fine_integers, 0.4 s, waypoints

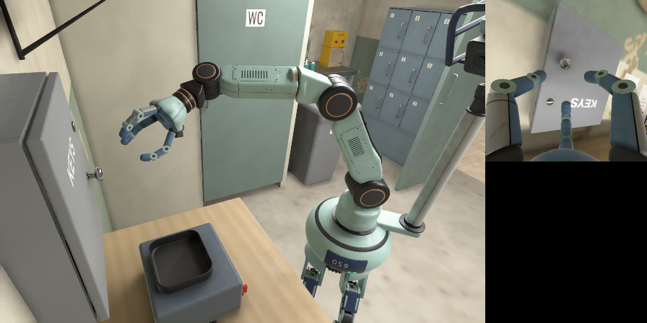R 405 -591 1393, 83 -38 -41, 49 84 23, 66, tips 0 -43 146, 35 20 146, -34 20 146. Camera 865 -179 1707, -81 -25 -53, -32 94 5
40520,-59127,139300,6669,18811,-1075,6595,0,-4284,14604,3479,2020,14612,-3448,1998,14602

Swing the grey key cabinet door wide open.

41409,-59560,138640,6655,18798,-1086,6750,0,-4317,14618,3521,2026,14631,-3492,2005,14622
